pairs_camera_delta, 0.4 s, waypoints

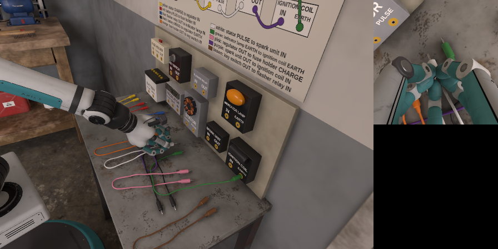R -72 61 772, 60 42 69, -68 72 16, 10, tips 0 -12 145, 11 -4 144, 9 10 145, -9 10 145, -11 -4 144. Base. Camera 553, 5 -80 -59

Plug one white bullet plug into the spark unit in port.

position x=+16 y=+0 z=-8 rotation rx=-0.3 ry=-0.1 rz=-0.8 grip=-10 thumb thumb_x=+0 thumb_y=+1 thumb_z=-1 index index_x=-3 index_y=+1 index_z=-2 middle middle_x=-4 middle_y=-3 middle_z=-2 ring ring_x=+4 ring_y=-3 ring_z=-2 little little_x=+2 little_y=+1 little_z=-1
